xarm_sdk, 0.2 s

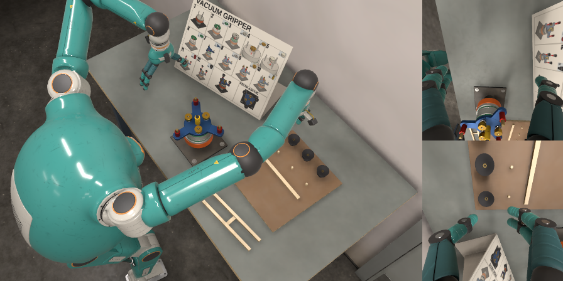R 664 -160 120, -1 0 -100, -99 -12 1, 51, tips 0 -35 145, 12 33 147, -12 34 147. L 384 218 164, -1 0 -100, 100 9 -1, 126, tips 0 84 140, 12 -83 141, -12 -83 141. Base. Camera 63 -672 1284, 25 44 -86, 87 -50 0
right.set_servo_cartesian([663.6, -160.0, 120.0, 179.5, 0.2, -83.3])
right.set_gripper_position(345)
right.move_thumb(0.0, -34.8, 145.2)
right.move_index(11.5, 33.4, 146.5)
right.move_middle(-11.5, 33.6, 146.5)
left.set_servo_cartesian([384.5, 217.5, 163.7, -179.5, -0.2, 94.9])
left.set_gripper_position(850)
left.move_thumb(0.0, 83.8, 140.3)
left.move_index(11.5, -82.9, 141.3)
left.move_middle(-11.5, -82.9, 141.2)
base.move(0.0, 0.0, 0.0)

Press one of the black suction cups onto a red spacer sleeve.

right.set_servo_cartesian([680.5, -170.0, 89.3, 179.9, -0.1, -84.0])
right.set_gripper_position(347)
right.move_thumb(0.0, -34.9, 145.2)
right.move_index(11.5, 33.8, 146.3)
right.move_middle(-11.5, 33.9, 146.5)
left.set_servo_cartesian([384.4, 217.6, 163.6, -179.5, -0.1, 94.9])
left.move_thumb(0.0, 84.3, 140.6)
left.move_index(11.5, -82.3, 141.5)
left.move_middle(-11.5, -82.6, 141.6)
base.move(0.0, 0.1, 0.0)
